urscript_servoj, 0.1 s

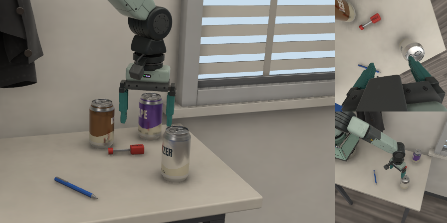R joints 36 55 38 92 -43 48 -45, 523 -129 1047, 0 0 -100, 91 -42 0, 94. Camera 120 -1267 1476, 35 88 -32, 93 -36 5
servoj([0.6268, 0.9611, 0.6713, 1.6111, -0.7474, 0.8415, -0.7815])
rq_move(0)

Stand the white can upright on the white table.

servoj([0.6119, 0.9923, 0.6719, 1.5370, -0.7380, 0.8786, -0.8099])
